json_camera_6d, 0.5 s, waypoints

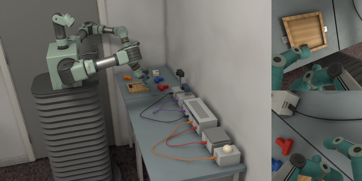R 84 -46 2012, 53 70 47, -82 57 9, 31, tips 0 29 102, 19 11 147, -19 10 146. L -31 -220 2230, 30 95 4, 42 -10 -90, 31, tips 0 -29 102, 18 -10 147, -18 -11 146. Base. Camera 1033, -7 -89 -46
{"right": {"position": [0.084, -0.046, 2.012], "rotation": [0.204, 0.435, -0.877, -0.820, 0.565, 0.090], "gripper": 0.031, "thumb": [0.000, 0.029, 0.102], "index": [0.019, 0.011, 0.147], "middle": [-0.019, 0.010, 0.146]}, "left": {"position": [-0.031, -0.220, 2.230], "rotation": [0.856, -0.288, 0.430, 0.421, -0.097, -0.902], "gripper": 0.031, "thumb": [0.000, -0.029, 0.102], "index": [0.018, -0.010, 0.147], "middle": [-0.018, -0.011, 0.146]}, "base": [0.000, 0.000, 0.000]}

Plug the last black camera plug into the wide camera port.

{"right": {"position": [0.025, -0.066, 1.990], "rotation": [0.187, 0.438, -0.879, -0.830, 0.548, 0.097], "gripper": 0.070, "thumb": [0.000, -0.044, 0.147], "index": [0.041, 0.024, 0.147], "middle": [-0.041, 0.024, 0.147]}, "left": {"position": [-0.032, -0.221, 2.230], "rotation": [0.856, -0.288, 0.430, 0.421, -0.097, -0.902], "gripper": 0.031, "thumb": [0.000, -0.029, 0.102], "index": [0.017, -0.009, 0.147], "middle": [-0.018, -0.010, 0.147]}, "base": [0.000, 0.000, 0.000]}
